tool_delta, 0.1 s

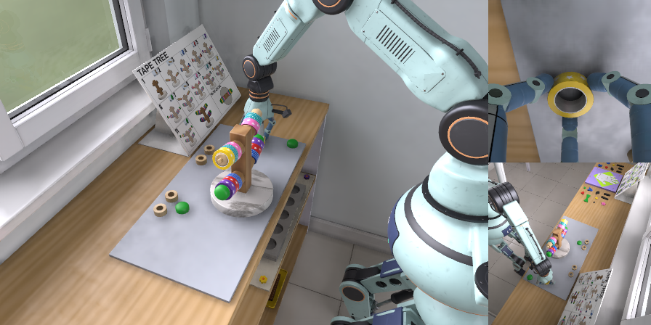R 42 683 961, 1 100 0, -81 1 -59, 41, tips 0 -27 147, 25 14 147, -26 15 147. Base. Camera 708, 0 63 78, 100 1 0

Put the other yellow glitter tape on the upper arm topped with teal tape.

R500500497500500500482t500526487i468482480m532482480
